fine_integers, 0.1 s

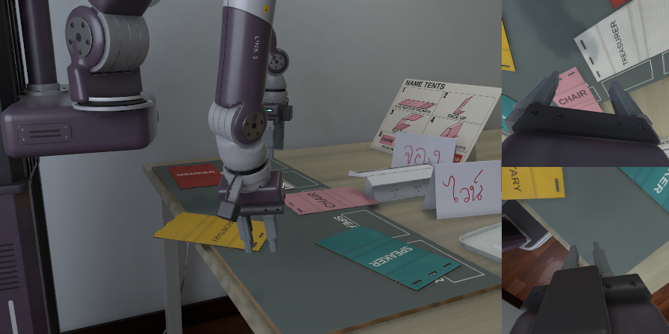R 269 -348 86, 24 21 -95, 87 -48 11, 30. L 464 80 132, 0 0 -100, 60 80 0, 94. Base. Camera 29 -977 400, 32 91 -27, 94 -33 0
26890,-34816,8639,-26109,-15744,-4858,2972,46433,8047,13179,-9897,-29797,-5,9400,0,0,0

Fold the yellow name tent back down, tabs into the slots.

24872,-32261,6612,-21428,-20168,-8459,2972,46458,8069,13157,-9893,-29793,10,9400,5,2,0
